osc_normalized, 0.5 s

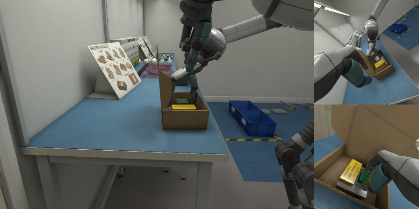R 700 150 57, -1 8 -100, 100 7 0, 39, tips 21 28 153, 29 87 154, 5 88 154. L 697 407 255, 14 -19 -97, -7 98 -21, 16, tips 22 -33 153, 23 -84 155, 8 -54 93. Base. Camera 740 998 332, 7 -94 -32, -100 -7 0

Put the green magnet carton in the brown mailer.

[0.002, 0.001, -0.037, 0.000, 0.000, 0.000, 0.30, -0.010, -0.176, 0.044, 0.001, 0.122, 0.030, -0.001, 0.071, 0.018, 0.000, 0.000, 0.000, 0.000, 0.000, 0.000, 0.73, 0.000, 0.000, 0.000, 0.000, 0.000, 0.000, 0.000, 0.000, 0.000, 0.000, 0.000, 0.000]
